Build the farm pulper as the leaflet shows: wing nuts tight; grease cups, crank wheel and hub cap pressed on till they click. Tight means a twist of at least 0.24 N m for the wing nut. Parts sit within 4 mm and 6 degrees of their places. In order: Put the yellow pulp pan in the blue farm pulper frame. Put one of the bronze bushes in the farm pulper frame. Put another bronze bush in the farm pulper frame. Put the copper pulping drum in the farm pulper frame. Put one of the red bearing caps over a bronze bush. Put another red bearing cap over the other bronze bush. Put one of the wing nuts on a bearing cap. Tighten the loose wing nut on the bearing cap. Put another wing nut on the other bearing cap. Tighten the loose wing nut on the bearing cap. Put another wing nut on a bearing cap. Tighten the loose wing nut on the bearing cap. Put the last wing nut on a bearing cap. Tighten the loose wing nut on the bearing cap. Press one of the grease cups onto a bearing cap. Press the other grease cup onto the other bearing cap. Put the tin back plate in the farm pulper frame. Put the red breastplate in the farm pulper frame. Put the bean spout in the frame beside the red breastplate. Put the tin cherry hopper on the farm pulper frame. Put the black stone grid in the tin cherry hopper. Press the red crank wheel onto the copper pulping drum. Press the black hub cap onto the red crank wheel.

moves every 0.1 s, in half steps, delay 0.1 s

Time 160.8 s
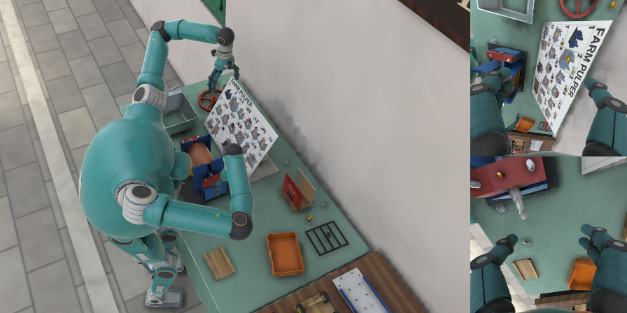C551 R509861496500600500597500524100t500441645i512558647m488558646e513804423 L500809601500600500579500561116t500567645i512434646m488434646e434768632

R514568473500542500500
R514564498500532500500
R509540504498516499500
R503514503
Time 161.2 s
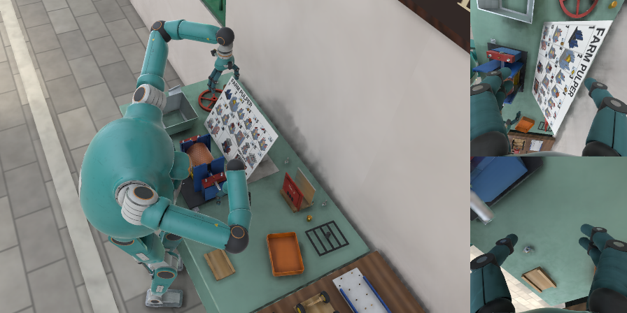C551 R512875491500600500600500496100t500441645i512558647m488558646e510812416 L500809601500600500579500561116t500567645i512434646m488434646e434768632

hold
R500500500500500500500
hold
B496496500
B489488499
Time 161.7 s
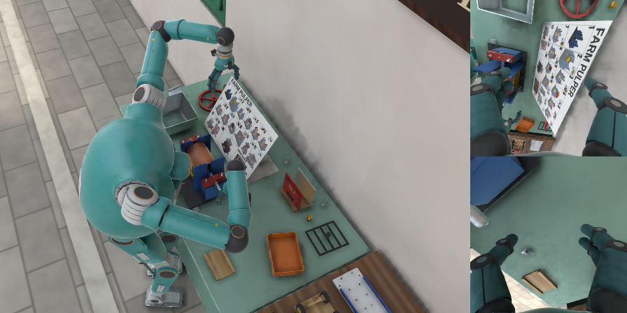C551 R512876491500600500600500495100t500441645i512558647m488558646e510813416 L500809601500600500579500561116t500567645i512434646m488434646e434768632

B481479498
B475473498
B472470498
B473470498
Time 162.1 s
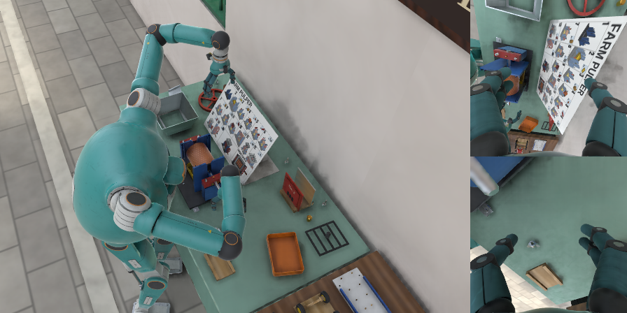C551 R505876483500600500600500495100t500441645i512558647m488558646e503813408 L494809593500600500580500560116t500567645i512434646m488434646e428768624

B476473499
B481479499
B488487499
hold
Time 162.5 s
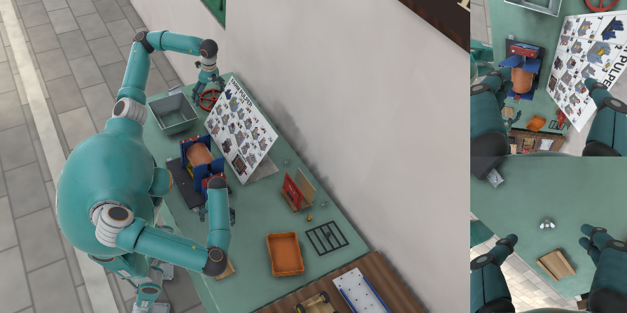C551 R495875470500600500600500495100t500441645i512558647m488558646e493813396 L484808580500600500580500560116t500567645i512434646m488434646e418768611

hold
hold
hold
hold
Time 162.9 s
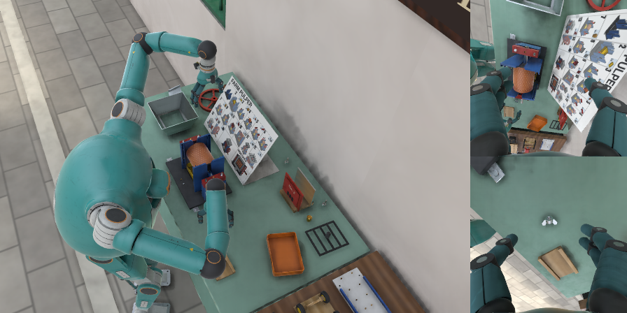C551 R494876469500600500600500495100t500441645i512558647m488558646e492813394 L484809580500600500580500560116t500567645i512434646m488434646e418768610

hold
hold
R506502501
R532508501500502491500
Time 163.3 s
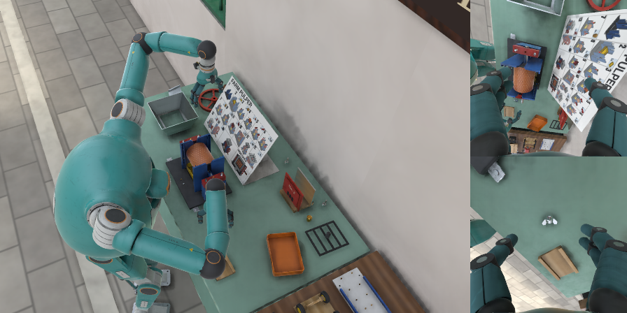C551 R494875469500600500600500495100t500441645i512558647m488558646e492813394 L483809579500600500580500560116t500567645i512434646m488434646e417768610

R561516501498504484500
R572518501499504482500
R565516503501504483500
R539510502500502489500
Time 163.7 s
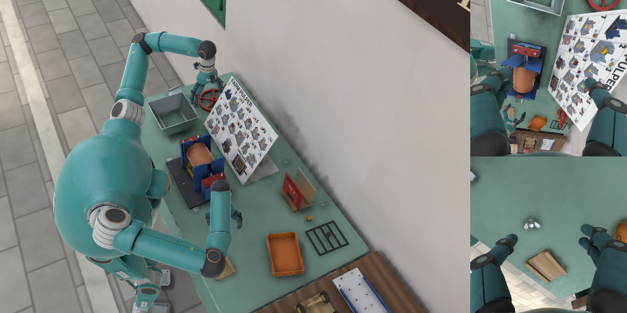C551 R505878469509600499599491492100t500441645i512558647m488558646e492813396 L483809579500600500580500560116t500567645i512434646m488434646e417768610

hold
R502500501
hold
R500502500
R497516503
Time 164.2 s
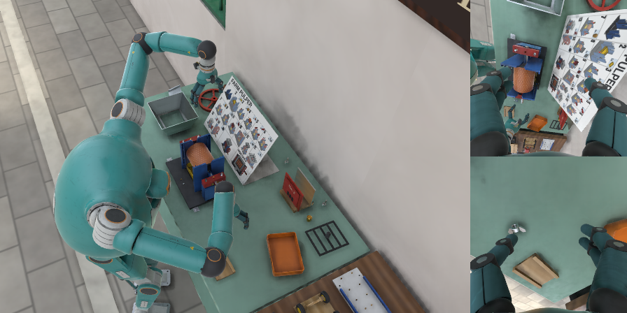C551 R510880469514599499599486492100t500441645i512558647m488558646e492814396 L483809579500600500580500560116t500567645i512434646m488434646e417768610

R495528506
R496528505
R499518502
R501510503501500498500
